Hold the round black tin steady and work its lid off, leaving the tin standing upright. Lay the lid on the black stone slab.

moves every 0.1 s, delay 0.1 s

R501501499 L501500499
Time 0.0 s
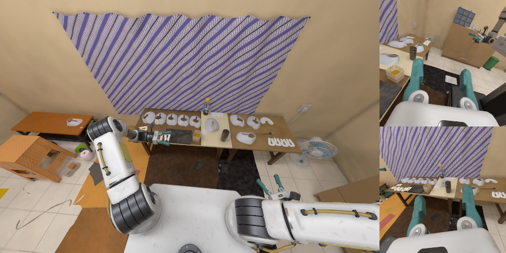C550 R591657302481507598597485520072e602575252 L469663363600507499499495400072e423592322

R501502499 L501502499
R501506499e500504500 L501505499e500505500
R500511499e499510500 L501510499e500510500
R500516499e499514501 L500515500e500515500
R501520500e500518501 L500519500e500519500
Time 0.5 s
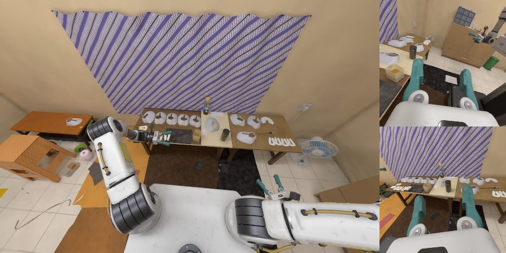C550 R591657302481507598597485520072e602574252 L469663363600507499499495400072e423592322

R501524500e502523500 L501523499e500522501
R501527499e503525500 L501526499e500525501
R501524499e501522500 L501524499e500522501
R500521499e499520500 L501521499e500520500
R500520499e499519500 L500519499e500519500
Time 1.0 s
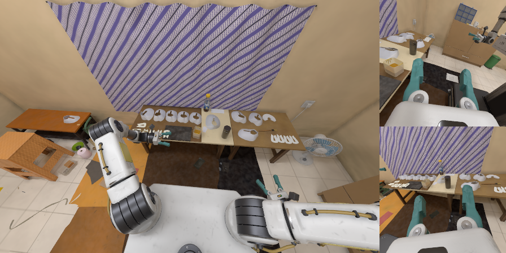C550 R591658302481507598597485520072e603576252 L470664363600506499499495400072e423593323

R501522499e500521501 L500521499e500521500
R501522499e499520501 L501521500e500520500
R500522499e499520500 L501521500e500521500
R500523499e500521500 L500522499e500521500
R501522500e500520501 L500521499e500520500
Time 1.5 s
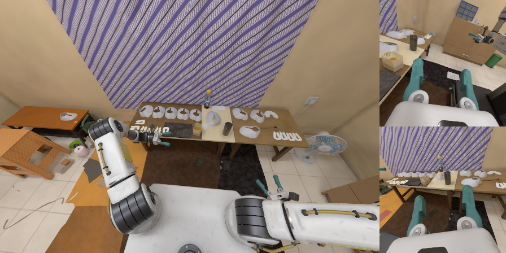C550 R591659302481507598597485520072e603575252 L469664363600507499499495400072e423593323

R501520500e499519501 L501520499e500519500
R500520499e499518500 L501519499e500519500
R500521499e500519500 L501520500e500520500
R501521499e500520500 L500521500e500520500
R501520500e499518500 L500520499e501519500
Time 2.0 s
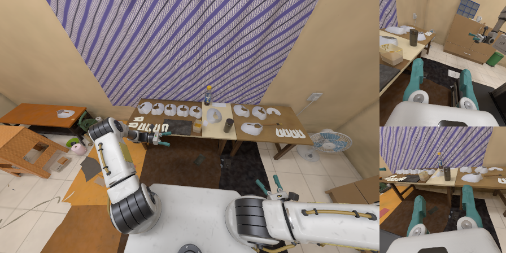C550 R591659302481507598597485520072e603576252 L469665363600507499499495400072e423593323

R501520499e499519500 L501519499e501519500
R500521499e499519501 L501520499e500520500
R500521499e499519501 L500520500e500520500
R501521500e499520500 L500521500e500520500
R501521500e499519500 L501520499e500519500
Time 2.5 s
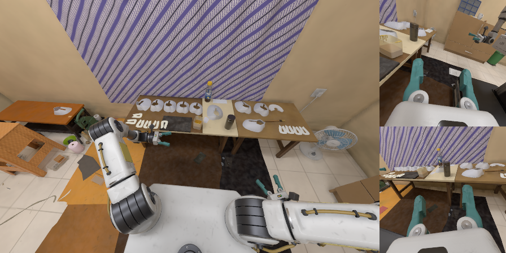C550 R591658302481507598597485520072e603575252 L469664363600507499499495400072e423593323

R500522499e500520500 L501521499e500520500
R500521499e500519501 L500520500e500520500
R501520499e499518501 L500519500e500519500
R501516500e496514500 L501515499e500515498
R500511500e495509500 L501510499e500511498
